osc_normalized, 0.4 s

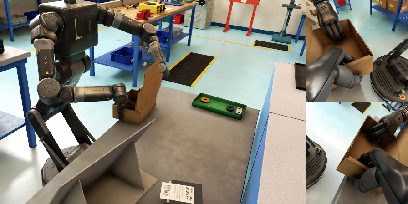R 373 -104 21, -10 0 -99, -3 100 1, 23, tips 16 32 123, 21 69 125, 4 70 125, -13 71 121, -28 67 110. L 357 115 27, -44 -3 -90, 1 100 -4, 5, tips 16 -37 123, 19 -55 125, 4 -57 122, -12 -55 121, -28 -87 110. Base. Camera 983 -1222 776, -33 83 -46, 91 40 8

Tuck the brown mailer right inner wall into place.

[-0.013, -0.026, -0.001, 0.000, 0.000, 0.000, 1.00, 0.001, 0.036, -0.016, -0.005, -0.039, -0.014, -0.001, -0.026, -0.004, 0.003, -0.014, 0.000, 0.005, -0.017, -0.006, 0.000, 0.000, 0.000, 0.000, 0.000, 0.000, 1.00, 0.000, 0.000, 0.000, 0.000, 0.000, 0.000, 0.000, 0.000, 0.000, 0.000, 0.000, 0.000, 0.000, 0.000, 0.000, 0.000, 0.000, 0.000]
